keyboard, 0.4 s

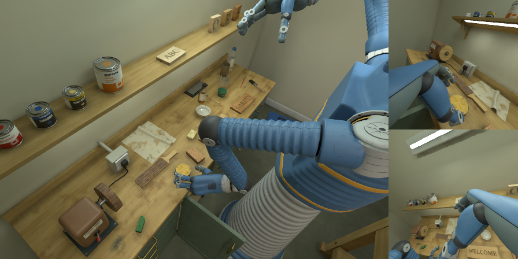R 321 357 889, -40 68 -61, -77 10 62, 154, tips 26 -17 196, 37 167 199, 7 168 200, -22 168 194. L 87 1040 603, -49 59 65, 84 11 53, 108, tips 26 -8 198, 42 -142 200, 11 -142 199, -18 -65 106. Camera 2016, 9 74 66, 99 -12 0

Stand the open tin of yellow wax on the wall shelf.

R> w1 L> f1 w1
